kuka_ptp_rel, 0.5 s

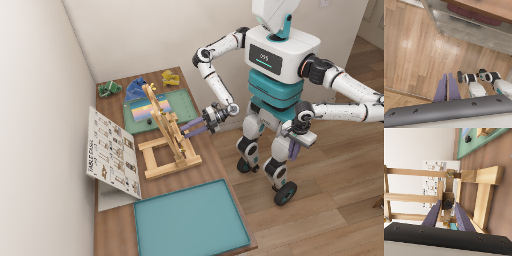R joints 94 -2 -127 92 26 -98 -135, 610 -51 130, 93 -31 -22, -18 15 -97, 43. L joints 86 86 -83 127 91 -92 45, 331 366 109, 0 0 -100, 5 -100 0, 6. Torso joints 383. Base. Camera 1069 767 1042, -38 -62 -69, -80 59 -9

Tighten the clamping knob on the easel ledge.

R: PTP_REL {A1 1.95, A2 -1.85, A3 -3.03, A4 0.14, A5 2.35, A6 0.87, A7 -10.31}
R: GRIP(40.5)
L: GRIP(8.0)
